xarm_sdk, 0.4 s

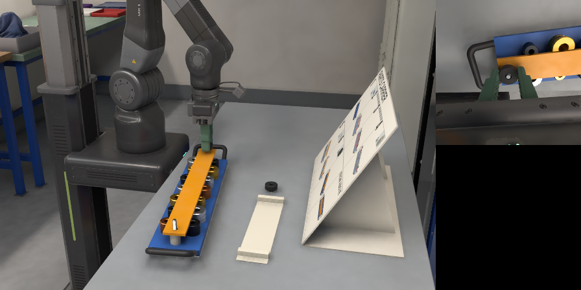R 296 -130 73, 0 0 -100, 7 -100 0, 28. Base. Camera 629 -1321 584, -23 89 -38, 97 24 -1
arm.set_servo_cartesian([296.2, -130.4, 73.2, -179.9, 0.0, 3.9])
arm.set_gripper_position(213)
base.move(0.0, 0.0, 0.0)

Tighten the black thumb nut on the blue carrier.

arm.set_servo_cartesian([296.3, -130.6, 72.9, -179.8, 0.1, 1.3])
arm.set_gripper_position(290)
